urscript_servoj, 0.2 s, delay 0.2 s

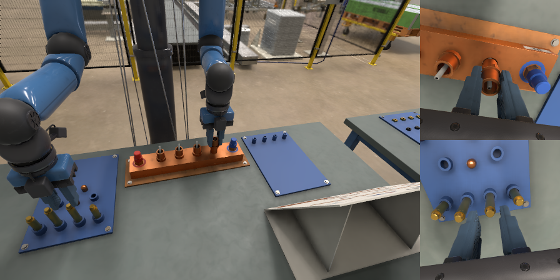R joints 4 22 74 0 -96 -4, 570 -247 104, 0 0 -100, -1 100 0, 28. L joints -10 -4 103 0 -99 11, 410 157 80, 1 0 -100, -1 100 0, 24. Torso joints 845. Base. Camera 912 -15 539, -72 22 -65, 25 97 5
servoj([0.0649, 0.3868, 1.2939, 0.0029, -1.6822, -0.0763]) # right
rq_move(180) # right
servoj([-0.1785, -0.0621, 1.8028, -0.0029, -1.7340, 0.1900]) # left
rq_move(190) # left
set_torso([0.845])
set_base([0.000, 0.000, 0.0000])

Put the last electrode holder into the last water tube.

servoj([0.0654, 0.3856, 1.2960, 0.0032, -1.6827, -0.0767]) # right
servoj([-0.1788, -0.0655, 1.7353, -0.0032, -1.6615, 0.1905]) # left
rq_move(222) # left
set_base([0.000, 0.000, -0.0001])
